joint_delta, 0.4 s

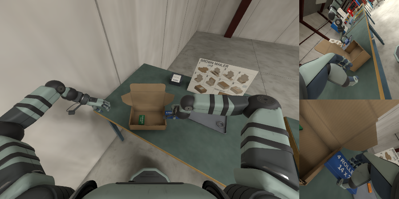R joints 97 37 71 116 70 39 -12, 491 -160 971, -1 -6 -100, 100 -3 0, 47, tips 12 8 105, 18 67 105, 4 67 105, -10 68 102. L joints 86 61 93 77 68 -43 -151, 483 287 1025, 1 -21 -98, -9 97 -21, 30, tips 13 -18 104, 18 -61 105, 4 -60 105, -11 -61 102. Torso joints 829. Base. Head 0 50. Camera 132 1 1558, 64 0 -77, 0 -100 0

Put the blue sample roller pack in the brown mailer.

R484381522452440482394485t500519498i500490499m499495499r500498500 L501501501501500500501501t500500500i500500500m500499501r500500500 B500500500 E499500
